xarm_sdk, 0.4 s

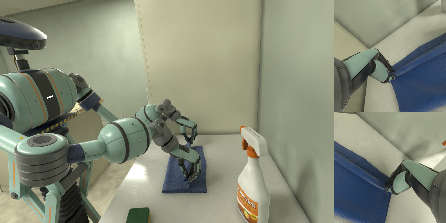R 661 -39 960, -2 0 -100, 100 8 -2, 0, tips 15 35 125, 21 49 125, 5 49 124, -12 47 122. L 643 225 959, 5 -1 -100, -100 -7 -5, 0, tips 15 -36 125, 22 -51 126, 2 -47 125, -12 -47 122. Camera 740 -601 1401, -22 92 -31, 97 19 -12
right.set_servo_cartesian([661.5, -38.6, 960.0, -178.7, -0.1, 94.4])
right.set_gripper_position(0)
right.move_thumb(15.0, 35.4, 125.0)
right.move_index(21.4, 49.3, 125.4)
right.move_middle(4.7, 49.4, 124.0)
right.move_ring(-12.4, 46.5, 122.0)
left.set_servo_cartesian([643.2, 225.4, 959.1, -177.4, -0.6, -86.2])
left.set_gripper_position(0)
left.move_thumb(15.3, -35.9, 124.7)
left.move_index(22.0, -51.1, 125.9)
left.move_middle(2.3, -47.0, 124.9)
left.move_ring(-12.4, -46.8, 121.8)

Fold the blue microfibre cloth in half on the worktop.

right.set_servo_cartesian([674.7, -37.6, 943.1, -178.7, 0.0, 94.5])
right.set_gripper_position(3)
right.move_thumb(19.6, 70.7, 107.7)
right.move_index(18.5, 28.7, 115.0)
right.move_middle(4.9, 42.7, 120.5)
right.move_ring(-12.4, 46.4, 122.0)
left.set_servo_cartesian([649.8, 227.3, 941.7, -177.4, -0.6, -86.2])
left.move_thumb(18.7, -69.4, 108.4)
left.move_index(18.3, -28.8, 114.8)
left.move_middle(4.5, -38.6, 120.1)
left.move_ring(-12.4, -46.9, 121.9)
